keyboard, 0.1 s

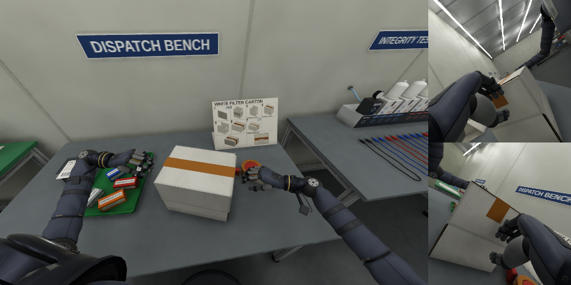R 141 527 326, -68 72 16, -65 -69 30, 31, tips 15 23 125, 21 70 125, 4 70 125, -12 71 122, -28 72 110. L -267 460 342, 76 65 -7, -65 76 -3, 31, tips 15 -24 124, 21 -70 125, 4 -70 125, -12 -70 122, -27 -73 110. Base. Head 16 42. Camera 1414, 0 67 75, 100 0 0

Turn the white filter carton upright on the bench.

R> a4 r1 s8 i1 q3 j2 x1 L> d4 f20 w11 e3 l1
